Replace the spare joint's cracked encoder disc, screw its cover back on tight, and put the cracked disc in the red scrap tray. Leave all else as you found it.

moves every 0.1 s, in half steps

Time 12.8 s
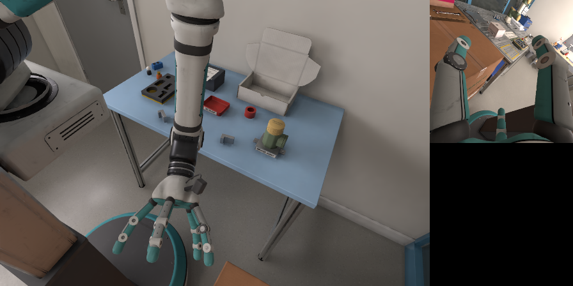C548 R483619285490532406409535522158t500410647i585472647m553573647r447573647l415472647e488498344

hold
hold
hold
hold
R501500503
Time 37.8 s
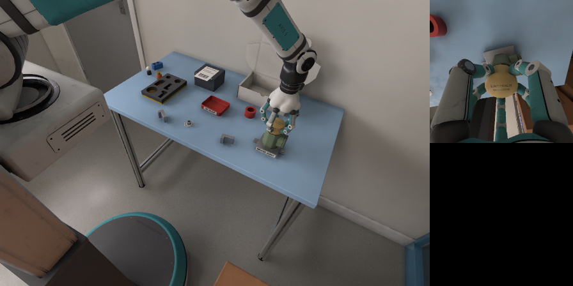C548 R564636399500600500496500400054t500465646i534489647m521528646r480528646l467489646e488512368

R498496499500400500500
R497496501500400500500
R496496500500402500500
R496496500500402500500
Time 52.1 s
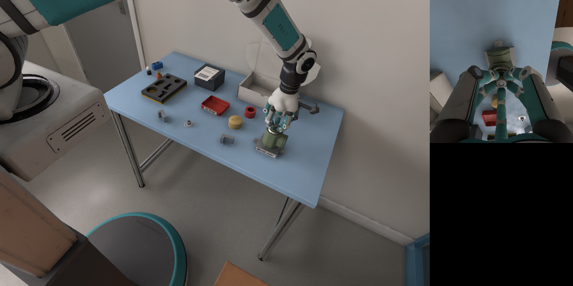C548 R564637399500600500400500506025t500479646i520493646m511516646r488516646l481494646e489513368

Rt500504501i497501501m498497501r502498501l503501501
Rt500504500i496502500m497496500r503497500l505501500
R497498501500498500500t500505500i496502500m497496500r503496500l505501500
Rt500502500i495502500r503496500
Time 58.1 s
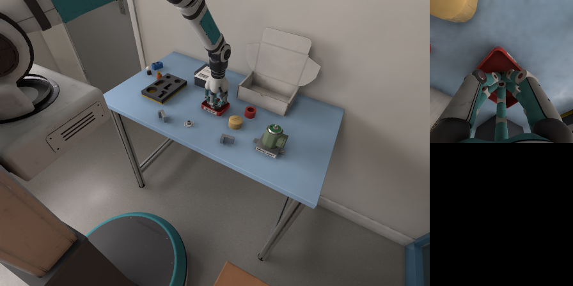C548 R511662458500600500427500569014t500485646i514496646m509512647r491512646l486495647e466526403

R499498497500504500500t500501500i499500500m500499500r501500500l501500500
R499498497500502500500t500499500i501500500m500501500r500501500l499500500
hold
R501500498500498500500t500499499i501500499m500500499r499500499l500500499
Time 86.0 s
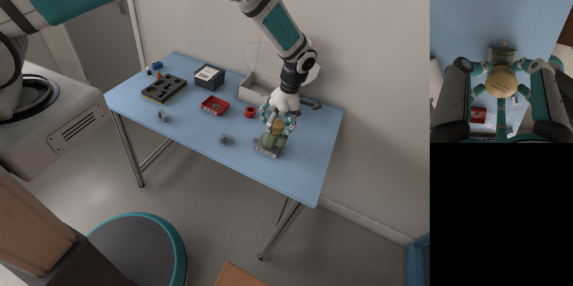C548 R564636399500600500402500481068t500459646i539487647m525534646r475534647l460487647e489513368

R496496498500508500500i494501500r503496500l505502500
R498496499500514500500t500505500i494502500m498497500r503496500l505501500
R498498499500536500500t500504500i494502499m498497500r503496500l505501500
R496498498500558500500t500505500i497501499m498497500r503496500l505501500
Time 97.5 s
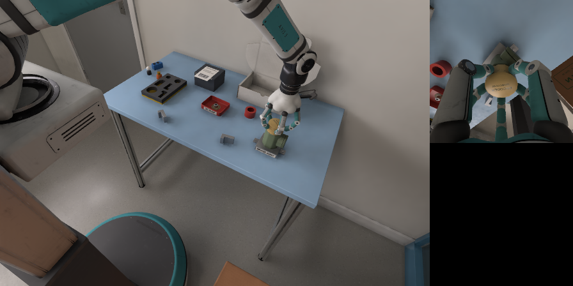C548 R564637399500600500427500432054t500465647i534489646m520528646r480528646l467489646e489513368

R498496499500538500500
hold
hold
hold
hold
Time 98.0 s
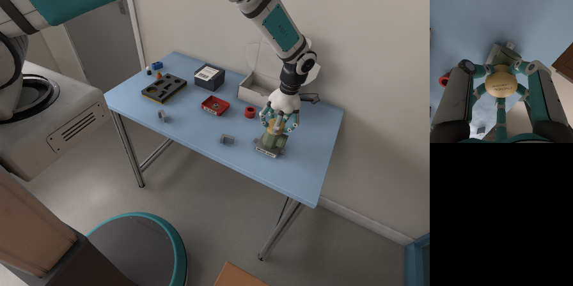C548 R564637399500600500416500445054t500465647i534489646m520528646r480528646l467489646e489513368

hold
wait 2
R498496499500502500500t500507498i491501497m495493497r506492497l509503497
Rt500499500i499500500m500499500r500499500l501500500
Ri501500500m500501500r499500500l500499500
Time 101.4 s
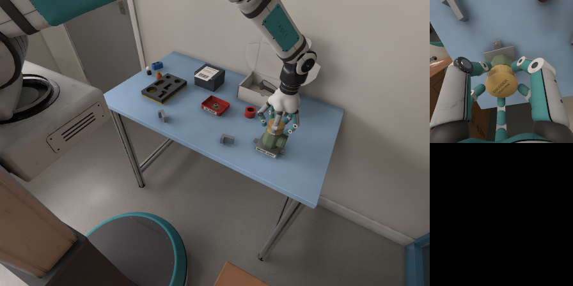C548 R564637399500600500599500486068t500458647i540487647m525534646r475534647l460487646e489513368

R498496499500502500500t500505500i495502500m497497500r503496500l504501500
R498496499500508500500t500505500m497497500r503496500l504501500
R496498498500514500500t500505500i495501500m497497500r503495500l504501500
R496498500500530500500t500505500i495501500m497496500r503495500l504501500
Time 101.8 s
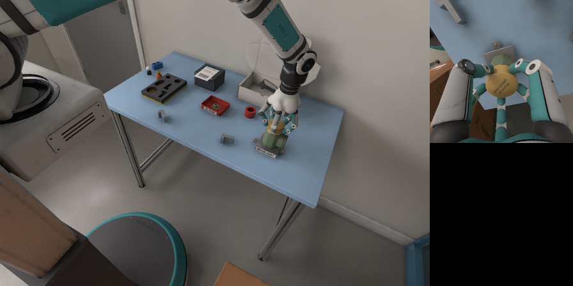C548 R564637399500600500597500478058t500464647i535488647m522531646r478530647l465489646e489513368

R498498499500546500500t500500499i500500499m499499500r503495500l504501500
R498498499500562500500t500499500i501500500m501500500r500499499l504501500
R498498499500574500500t500507498i492503498m496494498r505493497l506502498
R497498501501580498500t500517494i478508491m488483492r512483491l518506492
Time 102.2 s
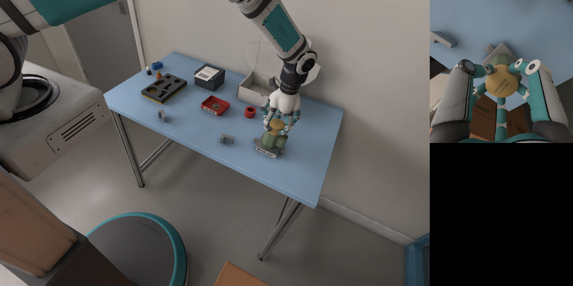C548 R564637399500600500574500433055t500465647i534488647m522529646r479529647l467489647e489513368

R498498499501578498500t500524489i468511484m481475485r519474484l528510485
R498496499500568500500t500525488i467511482m480473483r520472482l530510483
R498496499500556500500l530509484
R498496499500544500500m481473484
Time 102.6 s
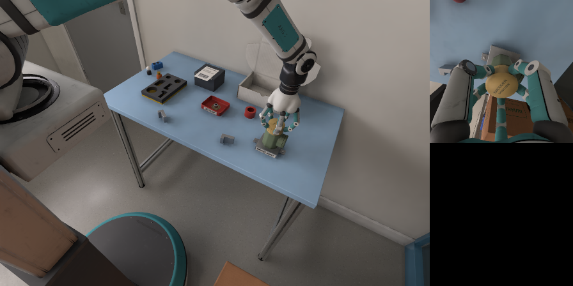C548 R564637399500600500534500406053t500466646i533489646m520529646r479528646l468490646e489513368

R498496499500534500500m482473484
R496496498500530500500i468511483
R496496498500530500500
R499496497500532500500
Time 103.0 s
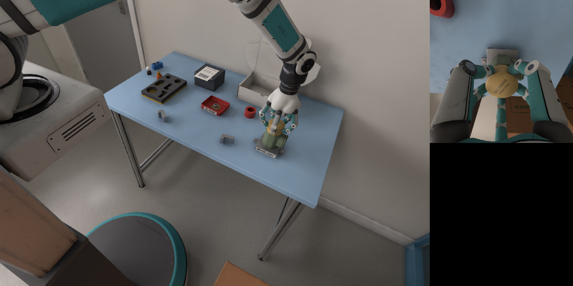C548 R564637399500600500511500401053t500466646i533488646m521528646r480528646l468490646e489513368

R499496497500532500500
R498496499500532500500
R498496499500532500500
R499496497500532500500
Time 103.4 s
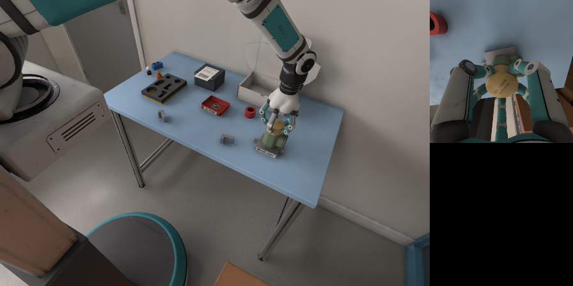C548 R564637399500600500487500401053t500466646i533488646m522528646r481528646l468491646e489513368

R499496497500532500500
R499496497500532500500t500524489i469513483r518472483l530507485
R497496496500532500500
R499496497500526500500i469515483m477476484r515470483l530504485
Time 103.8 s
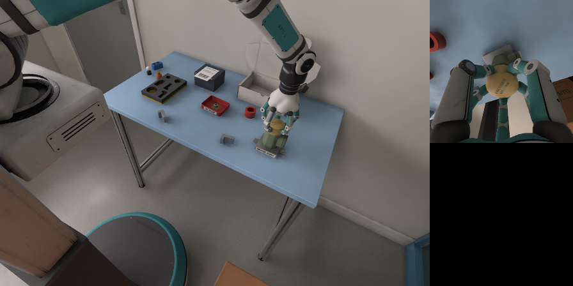C548 R564637399500600500466500406053t500466646i532485646m525526646r484530646l468494646e489513368

R499496497500518500500i469517482m475477483r513469483l530501484
R499496497500514500500i470519482m474479483r511468483l531499484
R498498499500498500500i471521482m473480483l532497484
Ri471522482m472480483r509467483l532496484
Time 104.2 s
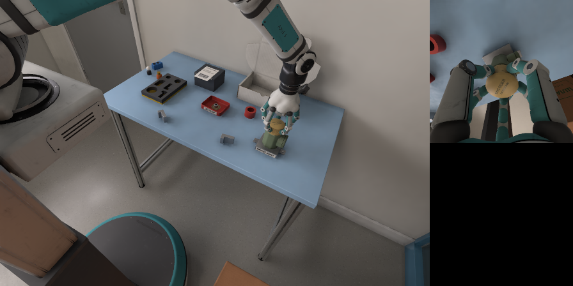C548 R564637399500600500466500406053t500466646i532485646m524526646r484530646l467494646e489513368

hold
Rm473480484r510467483l533496484
Ri472522483l533495484
R496498498500504500500t500517493i478516489m480484490r509475489l525497490
R496498498500500500500t500505498i494505498m494496498r502492498l508499498
R496498498500496500500t500499500i500499500m501500500r500501500l500501500
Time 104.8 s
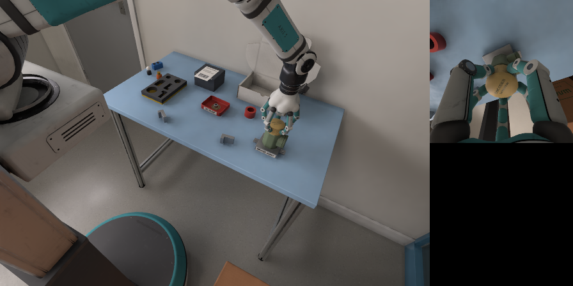C548 R564637399500600500468500405054t500465646i532485646m524526646r483530647l467493646e489513368

R496498498498494499500l499500500
R498498499498496499500i500500499m500500499r500500499
R497496501500498500500t500500499i500501500m500501500r500500499
R496492498t500497500i502500500m502502500r499502500l498499500
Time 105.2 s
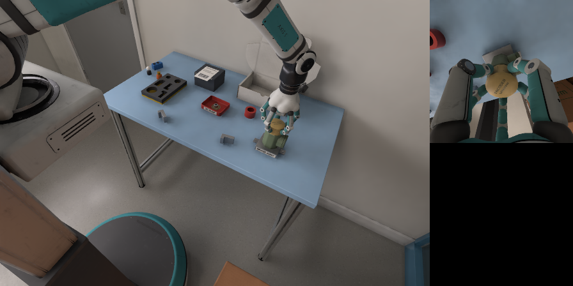C548 R564637399500600500471500404058t500464646i534485646m525528646r482532646l465492646e489513368

R496480498t500493500i507499500m503507500r494506500l493496500
R496464498t500489500i512499499m504510500r492507500l491494500
R490444497501500498500t500489500i512499500m504511500r491508500l489494500
R485426495503500495500t500490500i511499500m505510500r492508500l489495500
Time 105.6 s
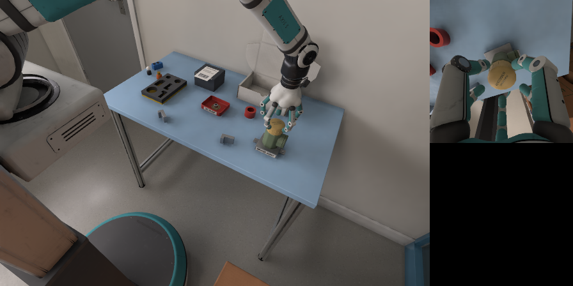C548 R564630399501600500471500404078t500452646i545484646m529537646r474538646l456487646e486507367

R474424490507500486500t500490500i510498500m506510500r492508500l489495500
R465432485510500474500t500489500i511497500m506510500r492509500l489496500
R459444485513500468500t500489500i511497500m506510500r492509500l489496500
R459456485515500469500t500489500i511497500m506510500r493509500l489496500
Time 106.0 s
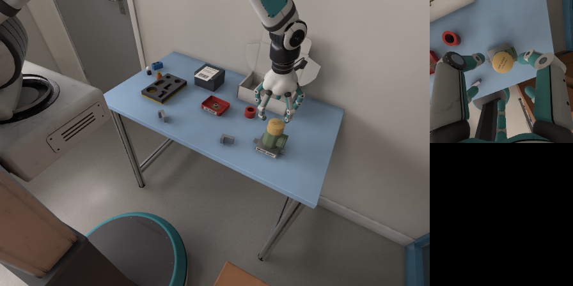C548 R557615396518598508473513405106t500439647i557481646m536549646r465549647l443482647e475486362

R457466484515500469500t500489500i511497500m507510500r493509500l489496500
R456470481513498468500t500489500i511497500m507509500r493509500l489496500
R453472482511498468500t500489500i511496500m507509500r493509500l489496500
R451472481513500468500t500491500i511496500m507509500r493509500l489497500
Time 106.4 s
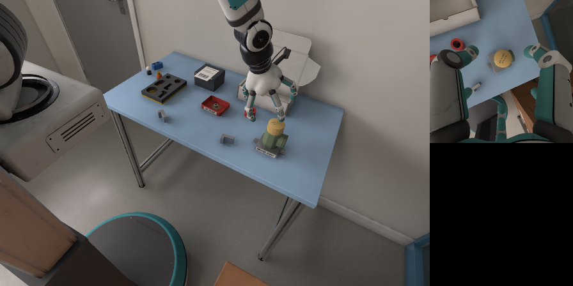C548 R549608393541589517478528407134t500425647i571477647m544561647r456560647l429477647e463473357

R450474480514500467500t500491500i510496500m507509500r494509500l490497500
R450474478513500468500t500489500i510497500m506509500r494509500l490497500
R454474480509500476500t500493501i507498500r495507500l492497500
R459478483505500485500t500495500i504499500
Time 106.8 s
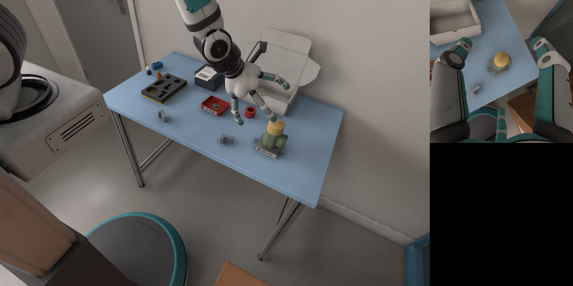C548 R538602389560576525486541410158t500412647i584472647m553573647r448572647l415473647e454466354

R468484487503500493500
R479488492502500496500
R491494496
hold
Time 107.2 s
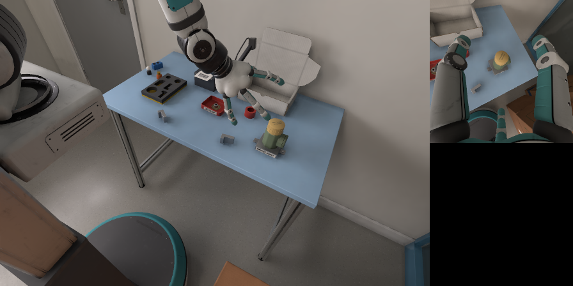C548 R534599387563573526488542410158t500410647i586472647m553573647r447573647l414472647e450464352

hold
hold
hold
hold
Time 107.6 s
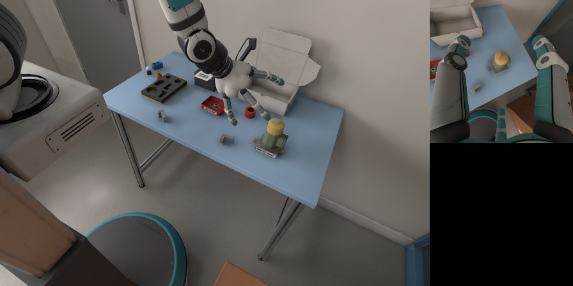C548 R534600387563573526488542410158t500410647i586472647m553573647r447573647l414472647e450464352

hold
hold
hold
hold
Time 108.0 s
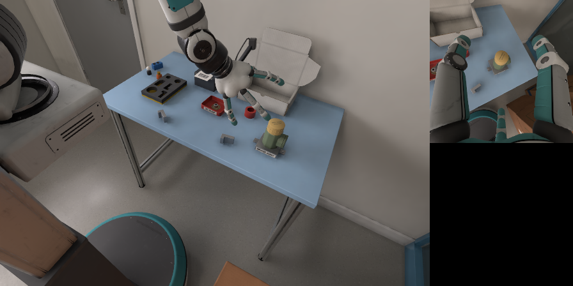C548 R534600387563573526488542410158t500410647i586472647m553573647r447573647l414472647e450464352

done
